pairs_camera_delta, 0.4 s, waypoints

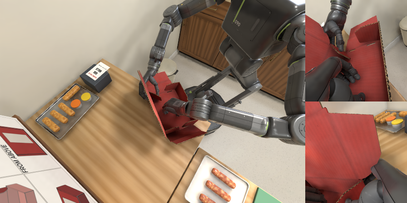R -6 -28 733, 34 93 10, -94 35 -4, 43, tips 15 15 124, 21 73 125, 4 72 125, -12 73 121, -28 73 109. L 110 52 724, 0 48 88, 73 60 -33, 30, tips 15 -24 124, 21 -69 125, 4 -69 125, -12 -70 121, -27 -71 110. Base. Camera 1539, -1 -48 -88

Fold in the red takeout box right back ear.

R: position x=+1 y=+1 z=+0 rotation rx=-0.7 ry=-2.1 rz=+1.2 grip=-8 thumb thumb_x=+0 thumb_y=+1 thumb_z=+0 index index_x=+1 index_y=-6 index_z=+0 middle middle_x=+0 middle_y=-8 middle_z=+0 ring ring_x=+0 ring_y=-7 ring_z=+0 little little_x=+1 little_y=-9 little_z=+0 | L: position x=+3 y=+7 z=+12 rotation rx=+0.0 ry=+0.4 rz=+0.0 grip=-2 thumb thumb_x=-1 thumb_y=-3 thumb_z=+0 index index_x=+1 index_y=-2 index_z=+0 middle middle_x=+0 middle_y=+0 middle_z=+0 little little_x=+0 little_y=+0 little_z=+0 | base forward=+0 left=+0 turn_left=+0.0
